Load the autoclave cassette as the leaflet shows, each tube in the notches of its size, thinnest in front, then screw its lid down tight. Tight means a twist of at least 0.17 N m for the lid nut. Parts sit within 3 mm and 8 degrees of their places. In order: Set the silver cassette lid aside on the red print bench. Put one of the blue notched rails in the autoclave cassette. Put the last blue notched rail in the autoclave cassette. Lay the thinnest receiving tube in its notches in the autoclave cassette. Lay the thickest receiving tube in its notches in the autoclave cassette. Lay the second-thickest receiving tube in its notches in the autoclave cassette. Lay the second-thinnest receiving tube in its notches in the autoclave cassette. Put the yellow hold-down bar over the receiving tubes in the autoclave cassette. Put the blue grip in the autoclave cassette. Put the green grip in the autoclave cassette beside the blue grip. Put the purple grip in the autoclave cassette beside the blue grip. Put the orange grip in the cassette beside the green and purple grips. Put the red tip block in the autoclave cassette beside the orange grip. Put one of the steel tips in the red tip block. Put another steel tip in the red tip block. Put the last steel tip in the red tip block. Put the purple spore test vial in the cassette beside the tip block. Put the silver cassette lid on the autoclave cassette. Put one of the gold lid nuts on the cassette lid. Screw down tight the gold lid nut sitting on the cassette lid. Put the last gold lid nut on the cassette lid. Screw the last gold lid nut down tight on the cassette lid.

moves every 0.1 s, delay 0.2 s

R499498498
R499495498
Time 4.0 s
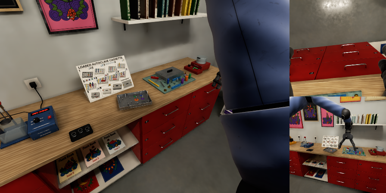C536 R624600426500600500409500458152t500408677i515590678m485590678e539467364

R500489499e505495504
R500481499e505486504
R499474498e505480503
R499472498e505480502
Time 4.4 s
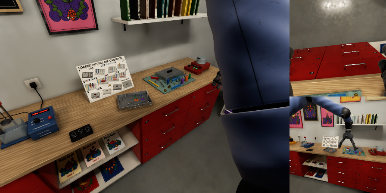C536 R624599426500600500409500458152t500408677i515590678m485590678e539468363

R499473498e505481503
R500475499e506482504
R500478499e506483504
R500480499e506484504
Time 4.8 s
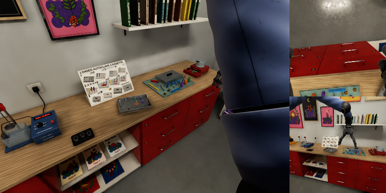C536 R624598426500600500409500458152t500408677i515590678m485590678e539468363

R499485498e505486506
R499491498e505494506
hold
hold
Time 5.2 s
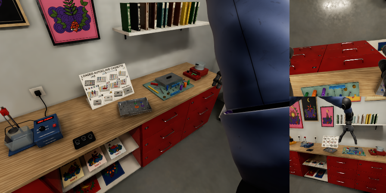C536 R624600426500600500409500458152t500408677i515590678m485590678e539468363

hold
hold
hold
B504498500
B511494500
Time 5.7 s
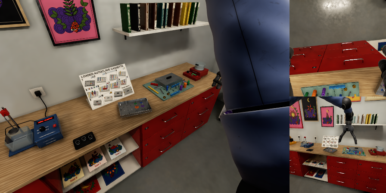C536 R624600426500600500409500458152t500408677i515590678m485590678e539467364

B518489500
B525485500
B531482500
B537479500
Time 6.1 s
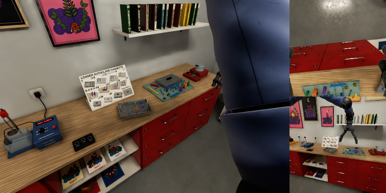C536 R624599427500600500409500458152t500408677i515590678m485590678e539468366

B542475500
B546473500
B550471500
B552470499
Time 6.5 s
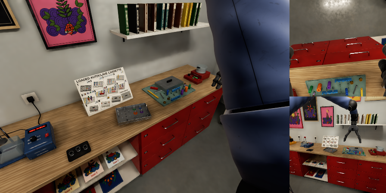C536 R624600426500600500409500458152t500408677i515590678m485590678e539467364

B552470500
B552470500
B551470500
B548472500
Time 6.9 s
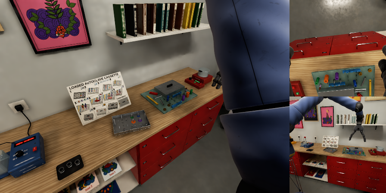C536 R624600426500600500409500458152t500408677i515590678m485590678e539467364

B544474500
B541476500
B535480500
B529484500
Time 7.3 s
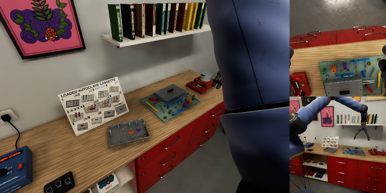C536 R624600425500600500409500458152t500408677i515590678m485590678e539467363

B522487500
B515491500
B507496500
hold
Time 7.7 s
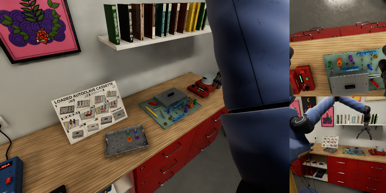C536 R624599425500600500409500458152t500408677i515590678m485590678e538467362

hold
hold
hold
hold
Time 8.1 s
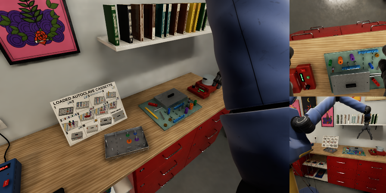C536 R624599425500600500409500458152t500408677i515590678m485590678e538467363

hold
R500498498
R502499498501500499500
R504501500502499499500
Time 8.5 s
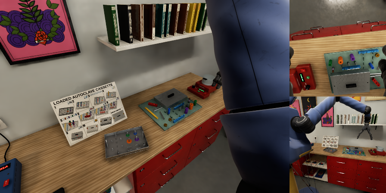C536 R624600426500600500409500458152t500408677i515590678m485590678e539467364

R505503502502499499500
R507504503502499498500e502514511
R509506504503499497500e500517513
R510507505503498497500e501517514
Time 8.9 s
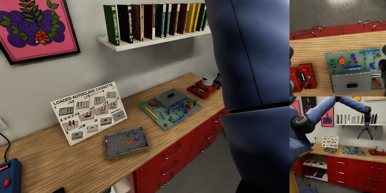C536 R626601427501600501410501457152t500408677i515590678m485590678e539468365

R513507505504498497500e502517514
R515507506504498496500e501520515
R516509506505497496500e501522516
R517509507505496495500e500524516
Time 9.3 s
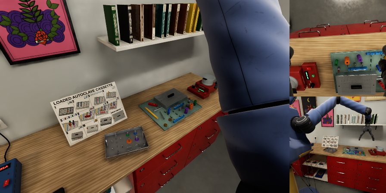C536 R630604430505600506411507455152t500408677i515590678m485590678e538474369

R519509507505496495500e500526517
R520509508506496494500e500528518
R521508509506496494500e500529518
R522509509506495493500e500532518
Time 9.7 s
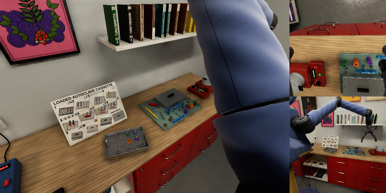C536 R638608433511599512414515451152t500408677i515590678m485590678e536482374

R523508510506494492500e499534518
R525507510506494491500e499535518
R525506510507493491500e500535517
R525505510507492491500e501539517
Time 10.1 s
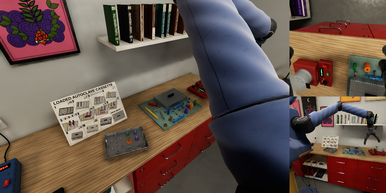C536 R648613438518596521420527447152t500408677i515590678m485590678e534493381

R524504510506492491500e501541517
R524503511506491490500e500542516
R522501511506491490500e501543515
R521500511506490489500e500543513
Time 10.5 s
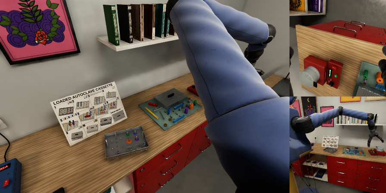C536 R658616444527591531430541441152t500408677i515590678m485590678e533507387

R520499511506490489500e502543512
R519499511506489489500e503544511
R517497511506488489500e503546510
R514496512505488489500e503548509
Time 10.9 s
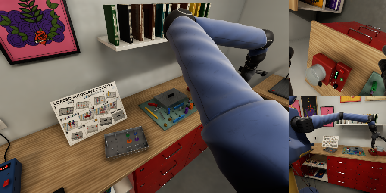C536 R668616449535584542446555436152t500408677i515590678m485590678e532523392

R512496512505488489500e505547508
R510496513505487489500e504545505
R508496512504487489500e506546505
R506495511504487489500e506545504
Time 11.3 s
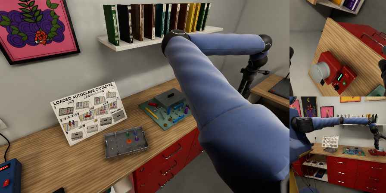C536 R674616456539575553466566432152t500408677i515590678m485590678e532541395

R504495511504487489500e506545501
R501496511504486489500e508544499
R498495511503486490500e508543499
R496497510503487491500e507542498
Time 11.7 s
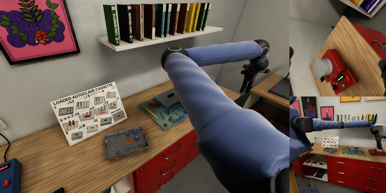C536 R677614462539566564490572431152t500408677i515590678m485590678e533558396

R494498510503487491500e506541497
R493498509503487491500e507536496
R491499508502487492500e508535496
R490499508502487492500e508533495
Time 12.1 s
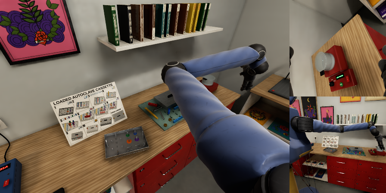C536 R676613467534559573513574434152t500408677i515590678m485590678e535575395

R490500507501488493500e508532495
R489501505501488494500e509529495
R489501504502489494500e507526494
R489501504502489494500e507524494
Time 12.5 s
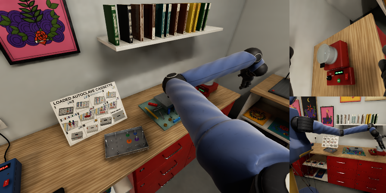C536 R672614471527554579533572439152t500408677i515590678m485590678e537589393

R488501503501490495500e508521494
R489501502501491496500e507518495
R490501501501492496500e505515495
R491501501501493496500e504513495
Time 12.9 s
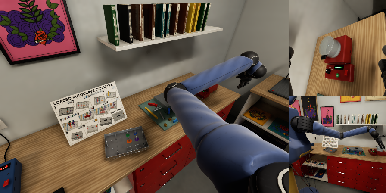C536 R667615474519551584548569446152t500408677i515590678m485590678e539600390

R491501500501493497500e504509497
R492501500501494498500
R494501500500495498500
R494500499500496499500
